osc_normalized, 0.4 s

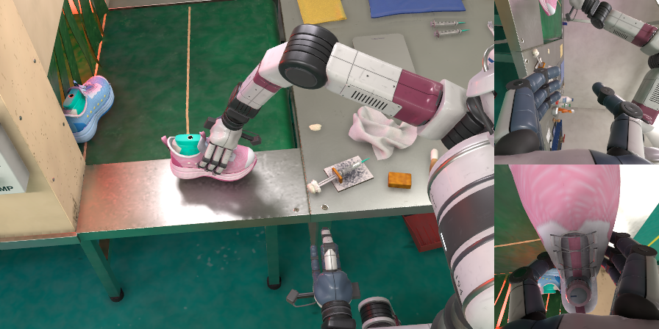R 605 -511 88, 48 -4 -88, 9 100 0, 63, tips 0 -37 144, 23 47 146, 0 43 146, -23 40 146. L 348 -146 197, 0 -100 0, 0 0 100, 50, tips 0 35 145, 23 -33 147, 0 -33 147, -23 -33 147. Camera 483 502 1322, 2 -62 -79, -100 5 -6

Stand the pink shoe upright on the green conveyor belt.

[-0.057, -0.322, 0.009, 0.004, -0.010, -0.119, 0.24, 0.000, 0.000, 0.000, 0.000, 0.000, 0.000, 0.000, 0.000, 0.000, 0.000, 0.000, 0.000, 0.000, 0.000, 0.000, 0.000, 0.000, 0.000, 0.20, 0.000, 0.000, 0.000, 0.000, 0.000, 0.000, 0.000, 0.000, 0.000, 0.000, 0.000, 0.000]
